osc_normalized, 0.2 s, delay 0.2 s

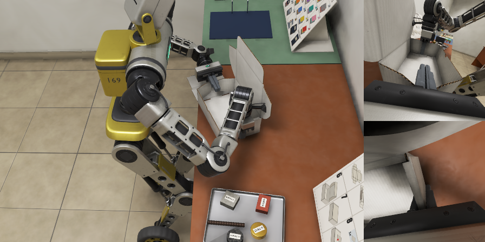R 362 -49 19, 1 0 -100, 39 -92 0, 9. L 265 158 69, 38 -91 -14, -92 -39 0, 1. Base. Camera 298 -1067 1221, -11 67 -74, 99 7 -7

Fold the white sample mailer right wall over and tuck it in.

[-0.011, -0.005, 0.022, 0.058, -0.117, 0.000, 0.57, 0.000, 0.000, 0.000, 0.000, 0.000, 0.000, 0.89, 0.000, 0.000, 0.000]
